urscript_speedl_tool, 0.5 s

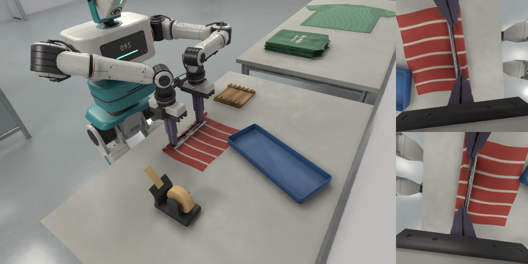R -141 624 729, 0 100 0, 80 0 -59, 2. L -42 626 862, 0 100 0, -80 0 59, 2. Base. Camera 659, -5 63 77, 100 8 0

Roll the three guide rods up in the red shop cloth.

speedl(in_tool([0.000, 0.000, 0.000, 0.00, 0.00, 0.00]), a=5) # right
rq_move(255) # right
speedl(in_tool([0.000, 0.000, 0.000, 0.00, 0.00, 0.00]), a=5) # left
rq_move(244) # left
set_base([0.000, 0.000, 0.000])
